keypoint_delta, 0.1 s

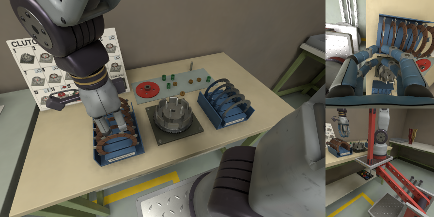R -130 317 216, 1 100 1, -46 0 89, 6, tips 18 -11 147, 18 11 146, -18 11 147, -18 -11 147. Base. Head -19 49. Camera 1373, 0 76 65, 100 0 0

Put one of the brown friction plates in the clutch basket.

R486522499497500492499500503t500500500i500500500m500500500r500500500 B500500500
